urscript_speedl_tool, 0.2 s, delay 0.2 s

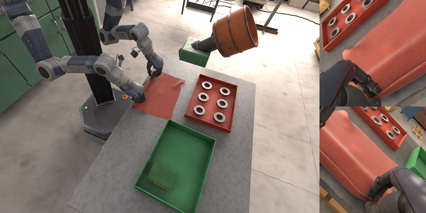R -66 642 487, 0 100 0, 99 0 -17, 1, tips 16 41 123, 23 57 125, 6 56 124, -10 42 57, -22 41 52. L 6 642 661, -15 99 6, -92 -16 36, 1, tips 14 -35 124, 24 -52 126, 5 -52 125, -10 -42 57, -22 -41 52. Camera 1511, 6 82 57, 100 -7 0

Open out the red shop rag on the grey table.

speedl(in_tool([0.000, 0.000, 0.000, 0.00, 0.00, 0.00]), a=5) # right
rq_move(152) # right
set_thumb([0.000, 0.000, 0.000]) # right
set_index([-0.001, -0.006, -0.003]) # right
set_middle([0.000, 0.000, 0.000]) # right
set_ring([0.003, -0.003, 0.005]) # right
set_little([0.000, 0.000, 0.000]) # right
speedl(in_tool([0.000, 0.000, 0.000, 0.00, 0.00, 0.00]), a=5) # left
rq_move(152) # left
set_thumb([0.001, 0.000, -0.002]) # left
set_index([-0.006, -0.023, -0.001]) # left
set_middle([-0.002, -0.005, -0.003]) # left
set_ring([0.001, -0.002, 0.006]) # left
set_little([0.002, -0.001, 0.007]) # left
